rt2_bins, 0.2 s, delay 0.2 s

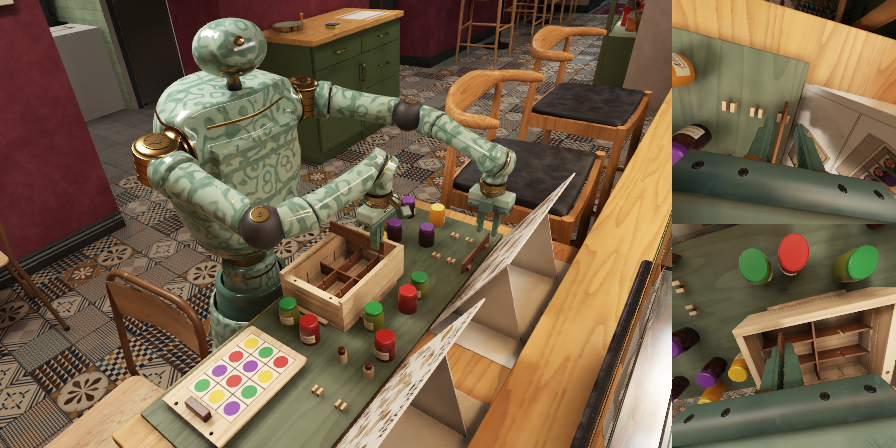R 478 42 140, -5 0 -100, 1 -100 0, 4. L 642 339 71, 0 -1 -100, 100 0 0, 30. Base. Camera 1014 -724 813, -55 63 -55, 78 62 -7

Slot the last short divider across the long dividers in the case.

0 130 127 123 128 128 127 255 128 128 128 128 128 128 186 128 128 128
